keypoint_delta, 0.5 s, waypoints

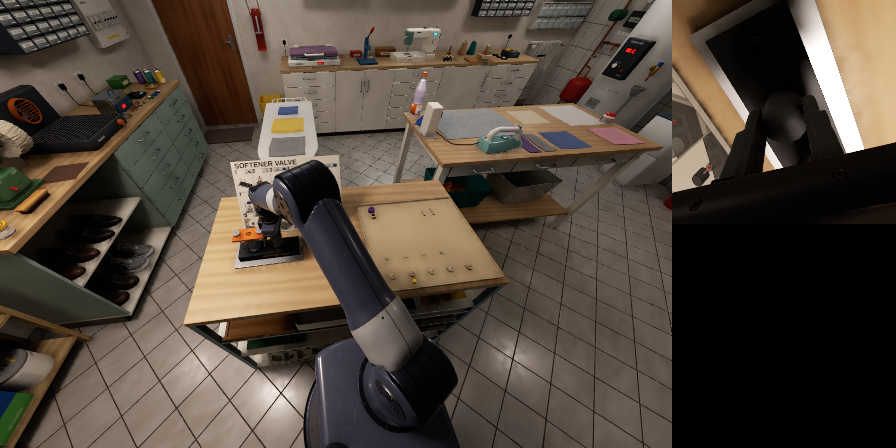R -220 678 515, 1 100 0, 1 0 -100, 33. Base. Head -8 49. Camera 754, 0 75 66, 100 0 0

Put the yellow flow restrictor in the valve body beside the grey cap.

R499496501501500514500500484 B500500500 E499500
